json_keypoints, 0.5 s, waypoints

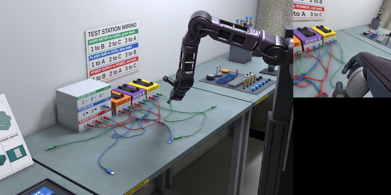R -48 -599 975, -5 -47 -88, -100 9 1, 11, tips 14 23 91, 14 56 92, 5 37 62, -9 34 55, -18 33 50. Base. Camera 1568 -319 1642, -90 -22 -37, -24 97 1
{"arm": {"points": [-42.3, -542.9, 1080.7, -32.4, -600.1, 974.5, -63.2, -597.5, 974.7], "thumb": [14.4, 23.1, 91.0], "index": [14.2, 56.4, 92.0], "middle": [5.3, 36.8, 62.4], "ring": [-8.6, 34.1, 55.0], "little": [-18.4, 33.0, 49.6]}, "base": [0.0, 0.0, 0.000]}

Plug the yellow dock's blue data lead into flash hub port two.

{"arm": {"points": [-24.2, -534.0, 1062.4, 15.5, -576.2, 956.0, -14.5, -591.1, 956.0], "thumb": [14.4, 21.0, 90.0], "index": [14.2, 57.4, 92.0], "middle": [5.3, 36.9, 62.6], "ring": [-8.7, 34.2, 54.7], "little": [-17.8, 33.3, 48.8]}, "base": [-0.1, 0.1, 0.000]}
